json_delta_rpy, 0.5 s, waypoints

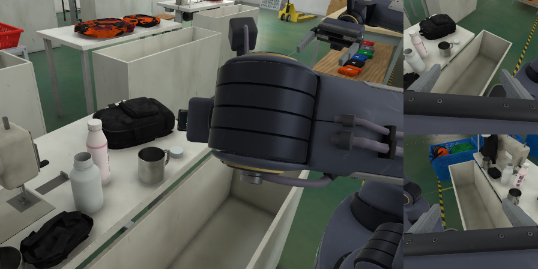R 347 -162 438, 21 86 -46, 97 -24 1, 110. L 358 341 432, 42 -74 -53, -86 -51 2, 106. Camera 205 695 647, 41 -75 -52, -84 -53 9

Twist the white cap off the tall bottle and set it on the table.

{"right": {"position": {"x": -0.1, "y": 0.0, "z": 0.1}}, "left": {"position": {"x": 117.5, "y": -45.1, "z": -65.9}, "rotation": {"roll": -8.2, "pitch": -5.8, "yaw": 30.4}, "grip": 0.73}}
